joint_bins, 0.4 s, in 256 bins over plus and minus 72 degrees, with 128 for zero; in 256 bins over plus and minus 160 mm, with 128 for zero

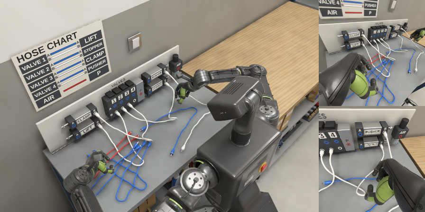R joints 82 52 -73 122 61 -84 111, 482 -145 128, 9 48 -87, 83 -51 -20, 15, tips 17 26 106, 18 68 108, 6 44 75, -10 40 66, -21 39 60. L joints 108 100 -97 110 131 -64 4, 361 341 182, -17 -65 -74, -97 26 -1, 14, tips 17 -26 107, 17 -68 108, 7 -44 74, -10 -41 66, -21 -39 60. Torso joints 377. Base. Camera -284 616 1147, 55 -46 -70, -67 -74 -4

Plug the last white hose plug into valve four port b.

119 132 120 144 121 156 95 40 128 128 128 128 128 128 128 128 128 128 128 128 128 128 128 128 128 128 128 128 128 128 39 128 128 128 128 128 128 128 128 128 128 128 128 128 128 128 128 128 128 128
